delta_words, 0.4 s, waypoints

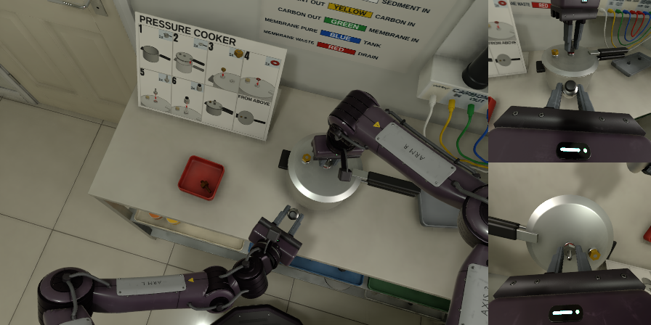R 221 932 350, 0 100 0, -100 0 -7, 23. L 124 937 210, 52 43 74, 82 -1 -57, 28. Camera 1912, 0 94 35, 100 0 0

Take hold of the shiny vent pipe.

R near 1 cw 49 close 23 L up 1 close 8
